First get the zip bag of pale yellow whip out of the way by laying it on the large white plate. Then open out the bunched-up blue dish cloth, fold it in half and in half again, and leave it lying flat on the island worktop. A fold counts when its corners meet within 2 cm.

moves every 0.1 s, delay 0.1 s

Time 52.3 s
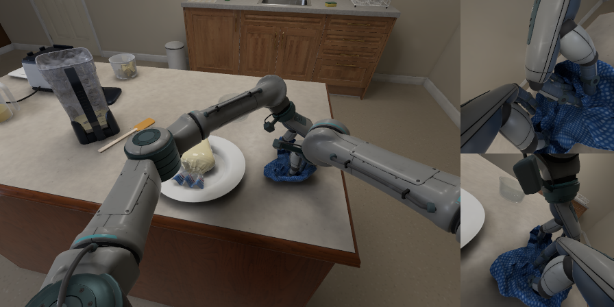C543 R541623366486599502528502596007t515537623i521561622m504557623r488555620l472558608e575557262 L552624386503599511403501522040t515480622i521425622m504425623r487425619l473423607e460581337

Rt500506499i500502500m500494499r500494500l500496499 Li500500501
Rt500506499m500494499l500495499
Rt500506499m500494499l500495499
Rt500506499
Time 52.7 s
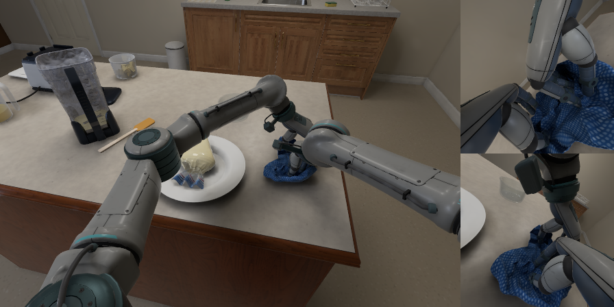C543 R541623365486599502528502596001t516541623i521563623m504552623r488549620l472553607e575557262 L552624386503599511403501522040t515480622i521425623m504425623r487425619l473423607e460581337

R500499501m500495499
R500493499t500506497i500497499m500497498r500502500l501502500
R499487498t500510496i500494499m501495498l500502500e503495497
R499485498t500514493i500492498m501494497
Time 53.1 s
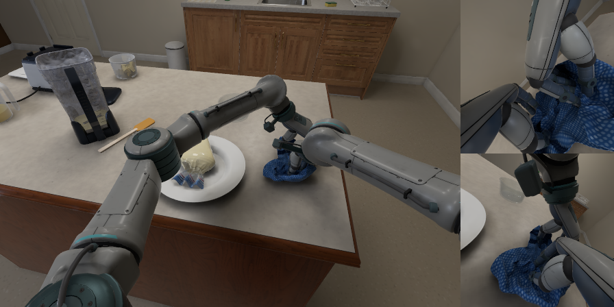C543 R541620365486599502528502596000t516543623i521562623m503551624r488549620l473551606e576556261 L552624386503599511403501522040t515480622i521425623m504425623r487425619l473423607e460581337

R500489498t500513494
R500494500 Li501501500
R501499501
hold
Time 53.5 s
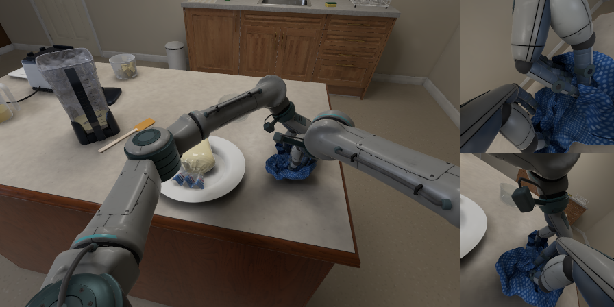C543 R541616364486599502528502596000t517545621i521560622m504551624r488550620l472552606e576554261 L552624386503599511403501522040t515480622i521425623m504425623r487425619l473423607e460581337

hold
R500501501
Lt505501500
R499500498
R497498492 Li499500499
R496496488
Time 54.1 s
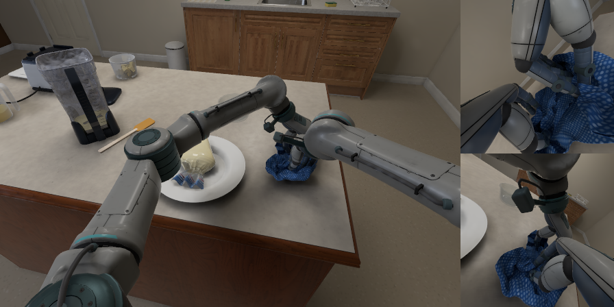C543 R540616363486599502528502596000t517545621i521560622m504551624r488550620l472552606e577553259 L552624386503599511403501522040t515480622i522425623m504425623r487425619l473423607e460581336

R496496486
R496496486 Lt503500501i500498500r500503500l500503500
R496496487e506493492 Lt501494500i500502501m500502500r500505500l500505500
R497498491e505497495 Lt501488498i500505500m500503499
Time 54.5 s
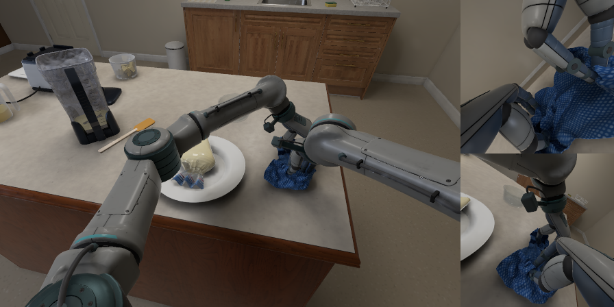C543 R538614357486599502528502596000t517546621i521560622m504551624r488550620l472552606e580548256 L552624386503599511403501522040t515480621i521425622m504425623r487426619l473425607e460581337

R498499496 Lt501485497i500507500m500504499
Lt501489498m500503499r500502500l499502500
Lt501498500i500503500m500503500r500503500l499503500
Lt500503502r500504500l500504500
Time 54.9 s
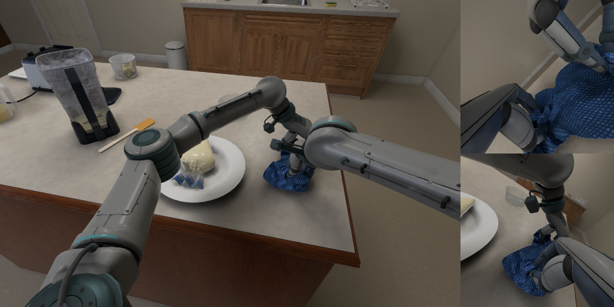C543 R537613354486599502528502596000t517546621i521560622m504551624r488550620l472552606e580548255 L552624386504599510403502522023t516467619i521430623m504429622r487430619l472429607e459581337

Lt500504502i500501500
Lm500501501r500503500l500503500
Lt500504501
R500502497502500499500
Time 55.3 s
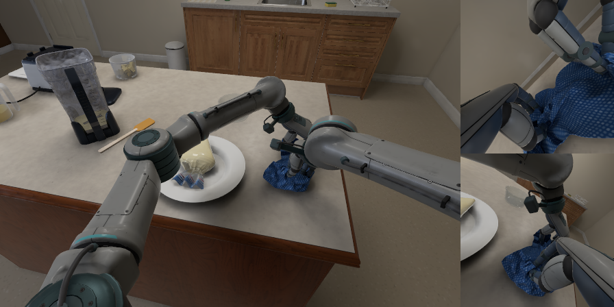C543 R537613355486599502528502596000t517546621i521560622m504551624r488550620l472552606e580548255 L552624386504599510402502522023t516468620i521430623m504431622r487435619l472433607e459581337

R497502492507501498500 Lm500501500r500501500
R496502488510501497500 Lt499504502
R495503486510500497500 Ll500501500
R495503486510500497500 Lt500504501
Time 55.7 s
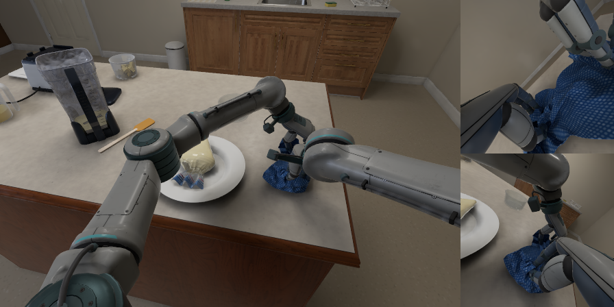C543 R536614351490599513528490595000t517546621i521560622m504551624r488550620l472552606e581542251 L552624386504599510402502522023t515469620i521430623m504432623r487436619l472434607e459581337

R496503487510500497500e504493491 Lr500501500
R496504486510501497500e505497493
R496504487510501497500
R496502491508500498500
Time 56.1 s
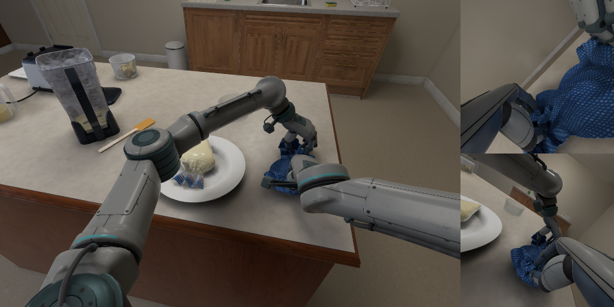C543 R534614345494596529528474592000t517546621i521560622m504551624r487552620l472552606e582540247 L552624386504599510403502522023t515469620i521431623m504432623r487437619l472434607e459581337

R498501496
hold
hold
R500501501
R499502499
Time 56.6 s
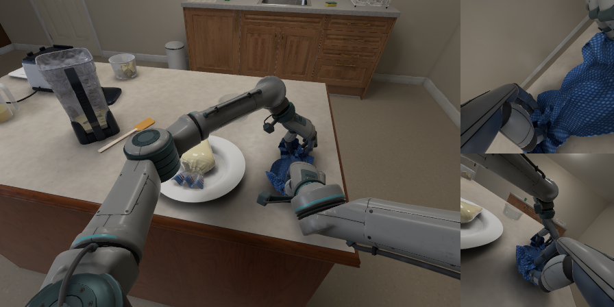C543 R534615343495594534527469591000t517546621i521560622m504551624r487553621l472552606e583540247 L552624385504599510403502522023t515470620i521431623m504432623r487437619l472434607e459581337

R497504493
R496506488
R496509487500501499500r500495498
R496511488501501498500
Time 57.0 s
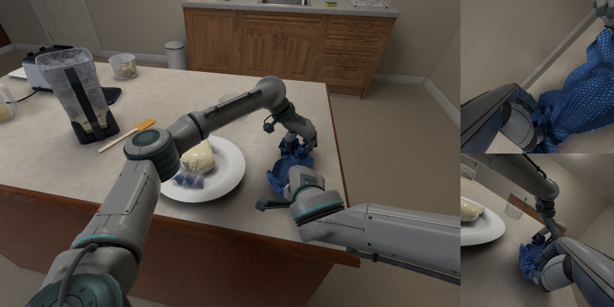C543 R532616339496594534527469591000t517546621i521560622m504552624r487554621l472552606e584540247 L552624385504599510403502522023t515470620i521431623m504432623r487437619l472434607e459581337

R495512490501501497500
R496512492501501497500
hold
R499503498
